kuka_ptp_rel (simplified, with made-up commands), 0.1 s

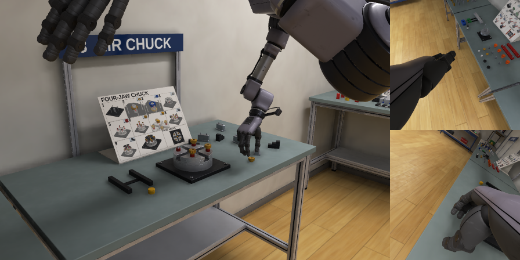R joints -63 36 89 137 -24 -124, -58 -343 931, -5 11 -99, 86 50 2, 49, tips 15 14 125, 23 79 126, 5 79 125, -11 40 66, -27 38 59. L joints 21 46 134 57 -113 81, 447 331 1402, -6 -50 -87, -78 -52 35, 29, tips 55 -104 74, 30 -143 97, 5 -154 102, -20 -144 98, -44 -120 88. Torso joints 768. Base. Camera 452 823 1410, -22 -93 -30, -97 23 1

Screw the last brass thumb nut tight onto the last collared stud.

R: PTP_REL {A1 1.10, A2 0.93, A3 -4.01, A4 1.62, A5 -3.05, A6 -5.14}
L: PTP_REL {A1 0.04, A2 -0.06, A3 -0.02, A4 -0.04, A5 -0.05, A6 -0.03}
L: GRIP(29.1)
